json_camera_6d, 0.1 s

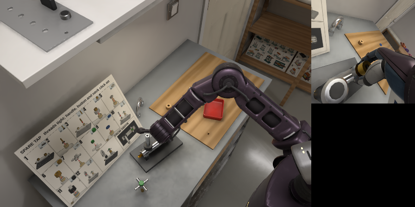R 38 121 1014, 1 61 79, 31 -76 58, 31, tips 13 16 105, 20 61 106, 5 60 106, -8 34 56, -18 33 50. Base. Camera 965, -1 -61 -79
{"arm": {"position": [0.038, 0.121, 1.014], "rotation": [-0.950, -0.243, 0.196, 0.313, -0.756, 0.576], "gripper": 0.031, "thumb": [0.013, 0.016, 0.105], "index": [0.020, 0.061, 0.106], "middle": [0.005, 0.060, 0.106], "ring": [-0.008, 0.034, 0.056], "little": [-0.018, 0.033, 0.050]}, "base": [0.000, 0.000, 0.000]}

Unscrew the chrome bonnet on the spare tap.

{"arm": {"position": [0.038, 0.121, 1.014], "rotation": [-0.971, -0.179, 0.155, 0.237, -0.772, 0.589], "gripper": 0.015, "thumb": [0.015, 0.039, 0.097], "index": [0.019, 0.049, 0.103], "middle": [0.005, 0.049, 0.101], "ring": [-0.008, 0.034, 0.054], "little": [-0.018, 0.033, 0.049]}, "base": [0.000, 0.000, 0.000]}
